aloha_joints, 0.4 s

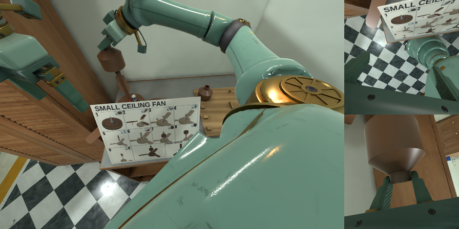R joints 90 56 -72 102 92 -57 -150, 615 -212 1194, 70 46 -54, -55 83 0, 34. L joints 121 12 -89 92 154 -117 58, 404 -4 1208, 0 0 -100, -89 -46 0, 110. Torso joints 366. Base. Head -46 54. Camera 107 -53 1392, 40 -42 -81, -72 -70 0
[2.113, 0.202, -1.555, 1.607, 2.689, -2.035, 1.011, 1.00, 1.579, 0.981, -1.252, 1.781, 1.604, -0.989, -2.609, 0.31, 0.366, 0.000, 0.000, 0.000, -0.800, 0.950]

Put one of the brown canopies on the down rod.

[2.113, 0.202, -1.554, 1.608, 2.689, -2.035, 1.011, 1.00, 1.501, 1.001, -1.260, 1.809, 1.499, -0.909, -2.601, 0.22, 0.366, 0.000, 0.000, 0.000, -0.799, 0.950]
